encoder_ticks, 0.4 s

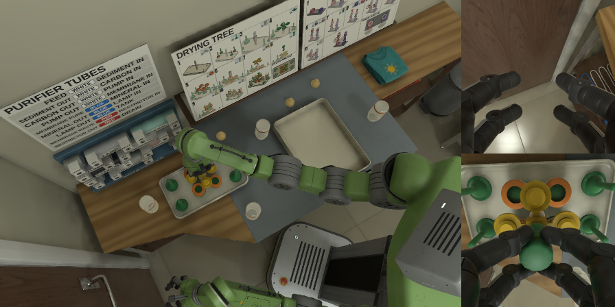R joints -7 47 40 29 69 -158 -152, 660 -123 221, 0 0 -100, -67 -74 0, 4, tips 20 -10 145, 18 9 145, -18 5 144, -18 -8 145. L joints 6 -22 75 73 21 -105 139, 588 311 182, 58 29 -77, 44 -90 0, 32, tips 18 24 147, 18 -24 147, -18 -24 146, -18 24 146. Torso joints 732. Base. Camera 430 169 1397, 12 -31 -95, -94 -34 -1
1965,2581,2506,2383,2835,245,322,4,20,-10,145,18,9,145,-18,5,144,-18,-8,145,2121,1795,2899,2877,2282,849,3632,32,18,24,147,18,-24,147,-18,-24,146,-18,24,146,732,0,0,2048

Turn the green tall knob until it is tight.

1966,2564,2622,2230,2712,390,758,0,19,15,130,18,-27,121,-18,-27,121,-18,27,120,2120,1804,2873,2898,2284,845,3634,33,18,24,147,18,-25,147,-18,-24,146,-18,24,146,736,0,0,2048
